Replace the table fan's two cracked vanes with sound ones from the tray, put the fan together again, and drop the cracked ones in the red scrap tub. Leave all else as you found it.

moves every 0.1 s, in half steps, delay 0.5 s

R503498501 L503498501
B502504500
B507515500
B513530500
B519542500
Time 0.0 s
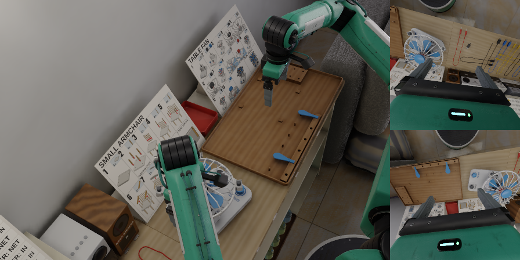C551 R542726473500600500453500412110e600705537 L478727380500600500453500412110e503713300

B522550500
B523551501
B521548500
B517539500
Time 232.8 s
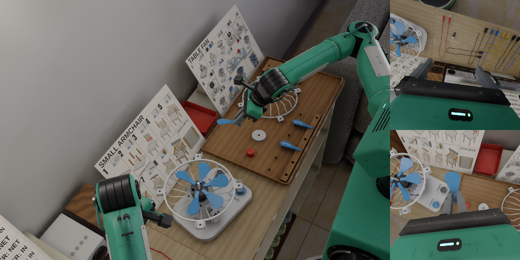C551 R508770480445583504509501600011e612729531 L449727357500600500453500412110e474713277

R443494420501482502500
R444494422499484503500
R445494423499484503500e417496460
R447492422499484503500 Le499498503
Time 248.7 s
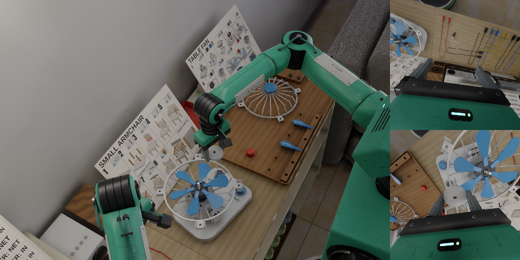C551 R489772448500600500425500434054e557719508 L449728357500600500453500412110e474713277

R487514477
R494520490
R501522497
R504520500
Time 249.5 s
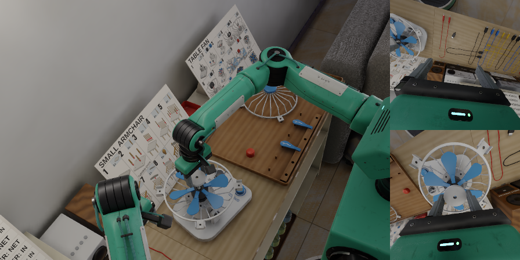C551 R477775430500600500431500427054e544721495 L449727357500600500453500412110e474713277

hold
hold
hold
R504498502
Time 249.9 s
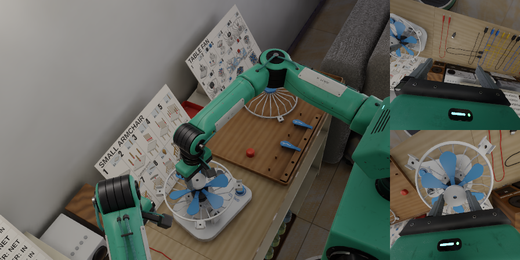C551 R478778430500600500431500427054e544722495 L449727357500600500453500412110e474713277

hold
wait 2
R504500502
hold
R504502502
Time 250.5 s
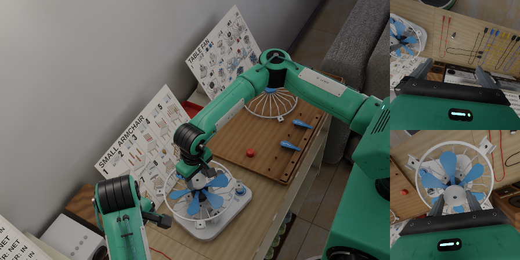C551 R478777430500600500431500427054e544722496 L449727357500600500453500412110e474713277

R502504503
R502508503
R504508502
R504508502
R503506501
R503504501
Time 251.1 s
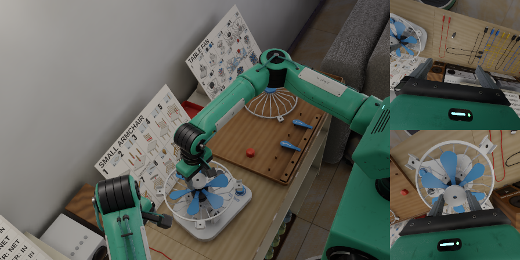C551 R478778430500600500431500427054e544723496 L449727357500600500453500412110e474713277

R503506501
hold
hold
hold
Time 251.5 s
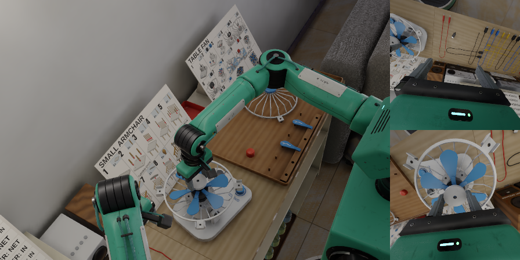C551 R478780431500600500431500427054e544724496 L449727357500600500453500412110e474713277

hold
R503502501
R503506501
R503510501
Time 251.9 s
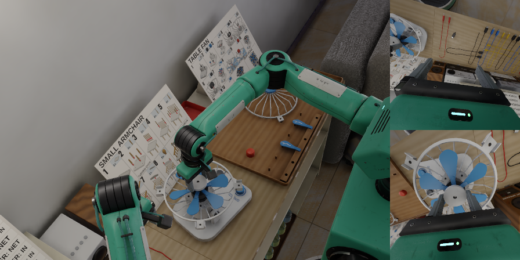C551 R478781431500600500431500427054e544724496 L449727357500600500453500412110e474713277

R503512501
R503514501
R503512501
R503510501
R503508501
hold
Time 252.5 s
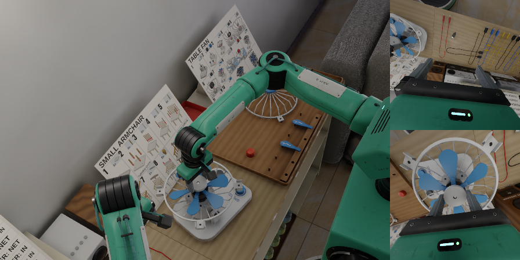C551 R478782430500600500431500428054e544725496 L449727357500600500453500412110e474713277

hold
R504500500
R503500501500500500514
R503500501
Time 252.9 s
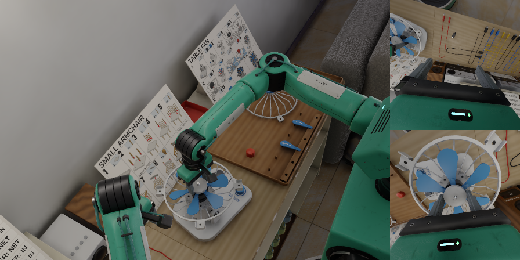C551 R478786430500600500431500428054e544727496 L449727357500600500453500412110e474713277

hold
hold
hold
hold
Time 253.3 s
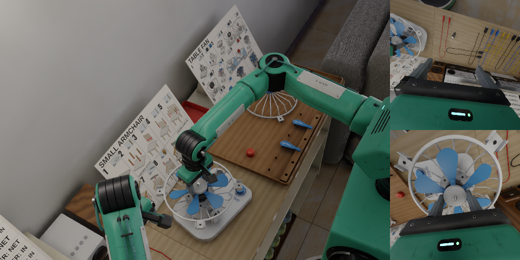C551 R478786430500600500431500428054e544727496 L449727357500600500453500412110e474713277

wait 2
R503490501
R503480501498500501503
R503468501
R504460502500500500494
R508452507
R513450515500498500500
